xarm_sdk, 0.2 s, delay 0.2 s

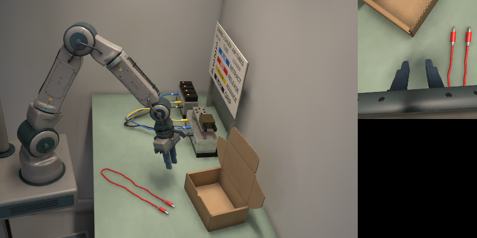R 512 -148 965, 20 -22 -95, -75 -66 0, 28. Base. Camera 66 -1159 1913, 34 76 -56, 93 -34 10
arm.set_servo_cartesian([512.0, -148.2, 965.0, 180.0, -17.3, -48.5])
arm.set_gripper_position(218)
base.move(0.0, 0.0, 0.0)

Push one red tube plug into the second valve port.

arm.set_servo_cartesian([477.2, -244.9, 939.7, 179.3, -16.1, -53.8])
base.move(-0.1, 0.0, 0.0)
